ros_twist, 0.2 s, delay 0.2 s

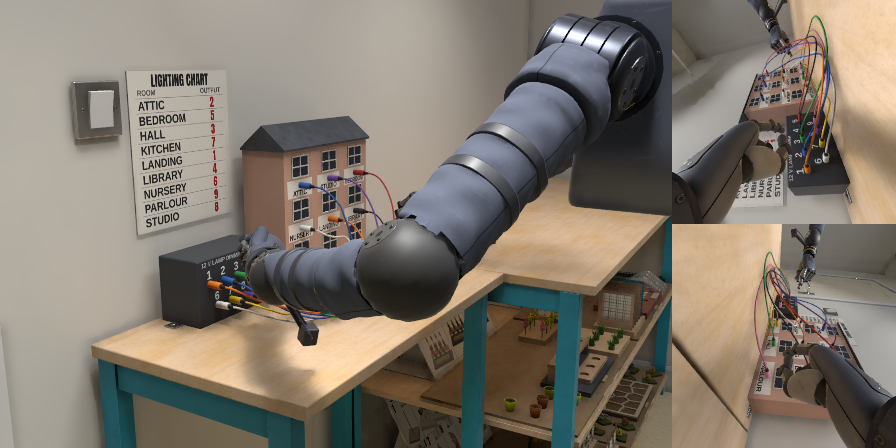R 619 -277 846, 85 16 -50, -4 97 24, 0, tips 32 78 94, 29 110 121, 6 40 64, -10 38 59, -22 37 55. L 592 249 882, 93 -6 -36, -5 95 -30, 0, tips 33 -75 99, 28 -110 121, 5 -40 64, -10 -37 59, -22 -38 55. Base. Camera -183 1057 1199, 57 -79 -21, -81 -58 -1

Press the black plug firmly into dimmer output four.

right_twist: {linear: {x: 0.000, y: 0.000, z: 0.000}, angular: {x: 0.00, y: 0.00, z: 0.00}}
right_gripper: {position: 0.000}
right_thumb: {thumb_x: 0.000, thumb_y: 0.000, thumb_z: 0.000}
right_index: {index_x: 0.000, index_y: 0.000, index_z: 0.000}
right_middle: {middle_x: 0.000, middle_y: 0.000, middle_z: 0.000}
right_ring: {ring_x: 0.000, ring_y: 0.000, ring_z: 0.000}
right_little: {little_x: 0.000, little_y: 0.000, little_z: 0.000}
left_twist: {linear: {x: 0.000, y: 0.000, z: 0.000}, angular: {x: 0.00, y: 0.00, z: 0.00}}
left_gripper: {position: 0.068}
left_thumb: {thumb_x: -0.028, thumb_y: 0.085, thumb_z: -0.016}
left_index: {index_x: -0.010, index_y: 0.004, index_z: 0.001}
left_middle: {middle_x: 0.001, middle_y: -0.004, middle_z: 0.012}
left_ring: {ring_x: 0.000, ring_y: -0.003, ring_z: 0.008}
left_little: {little_x: 0.001, little_y: -0.005, little_z: 0.013}
cmd_vel: {linear: {x: 0.000, y: 0.000}, angular: {z: 0.00}}
